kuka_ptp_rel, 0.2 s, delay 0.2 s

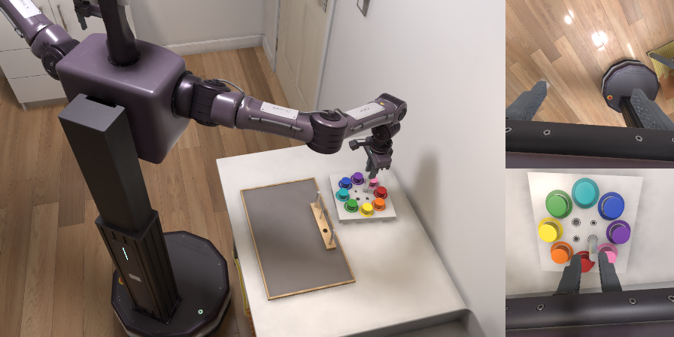R joints 56 86 -73 63 -73 6 123, 350 -663 139, 0 0 -100, 83 56 0, 22. L joints -20 124 16 103 -75 29 118, 437 421 343, 0 0 -100, 0 -100 0, 110. Torso joints 818. Base. Camera -688 -643 1302, 59 23 -77, 38 -92 2

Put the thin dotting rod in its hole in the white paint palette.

R: PTP_REL {A1 4.32, A2 8.16, A3 -8.57, A4 9.49, A5 4.35, A6 0.83, A7 1.80}
R: GRIP(27.8)
L: PTP_REL {A1 -0.34, A2 0.18, A3 0.12, A4 -0.23, A5 0.14, A6 0.10, A7 0.00}
